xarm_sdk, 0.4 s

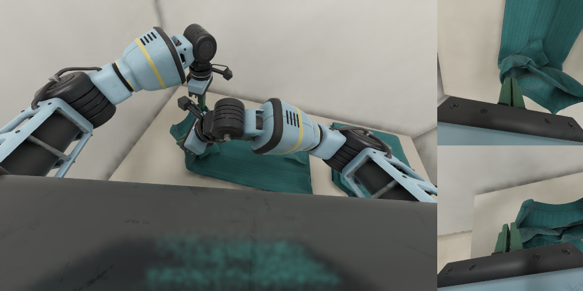R 390 139 988, 16 68 -71, 97 -22 1, 4. L 568 98 984, 1 7 -100, -98 22 0, 2. Base. Camera 141 5 1374, 53 4 -85, 7 -100 0
right.set_servo_cartesian([389.7, 139.1, 987.8, 179.2, -44.4, 77.7])
right.set_gripper_position(34)
left.set_servo_cartesian([568.4, 97.7, 983.7, 179.9, 4.1, -102.6])
left.set_gripper_position(14)
base.move(0.0, 0.0, 0.0)

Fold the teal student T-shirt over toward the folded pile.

right.set_servo_cartesian([371.6, 106.7, 1022.1, 179.4, -44.3, 77.5])
right.set_gripper_position(50)
left.set_servo_cartesian([563.2, 61.7, 1015.2, 179.7, 5.4, -102.6])
left.set_gripper_position(0)
base.move(0.0, 0.1, 0.0)
